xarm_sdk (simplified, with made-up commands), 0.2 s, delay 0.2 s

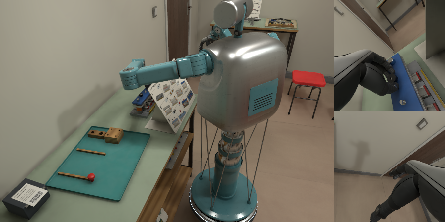R 515 -181 242, 0 0 -100, 100 0 0, 96, tips 15 -12 123, 21 106 124, 4 106 125. L 508 279 120, 0 0 -100, -77 64 0, 22, tips 15 -29 124, 24 -66 125, 7 -65 125. Base. Camera -795 865 898, 72 -40 -57, -50 -86 -3
right.set_servo_cartesian([515.1, -180.8, 242.2, 179.8, -0.1, 90.0])
right.set_gripper_position(850)
right.move_thumb(15.1, -11.9, 123.1)
right.move_index(21.2, 105.6, 124.3)
right.move_middle(4.1, 106.2, 125.3)
left.set_servo_cartesian([507.8, 278.9, 120.1, 179.8, 0.0, -130.0])
left.set_gripper_position(190)
left.move_thumb(15.2, -28.6, 124.4)
left.move_index(24.0, -65.7, 124.7)
left.move_middle(6.8, -64.6, 124.8)
base.move(0.0, 0.0, 0.0)

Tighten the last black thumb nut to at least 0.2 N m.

right.set_servo_cartesian([515.3, -180.8, 242.0, 179.8, -0.2, 90.0])
left.set_servo_cartesian([508.0, 279.4, 120.3, 179.7, 0.0, -166.7])
left.set_gripper_position(27)
left.move_thumb(17.3, -52.9, 116.5)
left.move_index(22.1, -55.5, 122.7)
left.move_middle(5.6, -54.4, 121.2)
